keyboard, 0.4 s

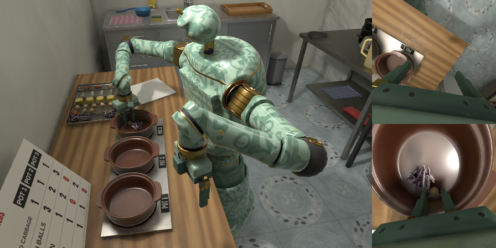R -285 739 1027, 0 100 0, -75 0 -66, 33. L 11 541 455, 0 100 0, 45 0 -89, 110. Base. Camera 794, -1 60 80, 100 1 0

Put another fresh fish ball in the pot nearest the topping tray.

R> a19 r61 w19 e3
